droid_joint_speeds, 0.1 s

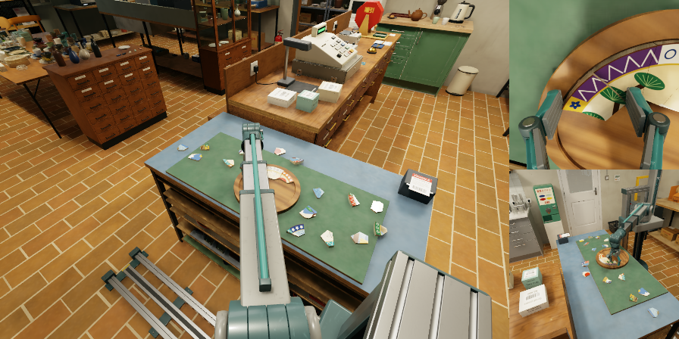R joints 51 88 115 117 0 -88 7, 482 -539 845, -1 0 -100, -85 -53 1, 68. Torso joints 605. Base. Camera 4 103 1601, 43 -60 -68, -81 -59 0

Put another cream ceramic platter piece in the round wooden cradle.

[0.00, 0.00, 0.000, 0.000, 0.00, 0.00, 0.00, 0.14, 0.000, 0.000, 0.000, 0.00]
